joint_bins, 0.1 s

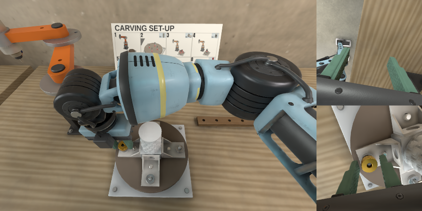R joints 120 -8 -91 90 -90 97 -78, 383 105 84, 0 -15 -99, -7 -99 15, 37. L joints 106 113 -55 132 -72 101 -68, 262 480 207, 1 1 -100, 100 -2 1, 68. Torso joints 350. Base. Head 0 50. Camera 210 0 466, 64 0 -77, 0 -100 0

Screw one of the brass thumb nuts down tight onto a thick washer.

128 128 128 128 128 128 88 85 128 128 128 128 128 128 128 157 128 128 128 128 128 128
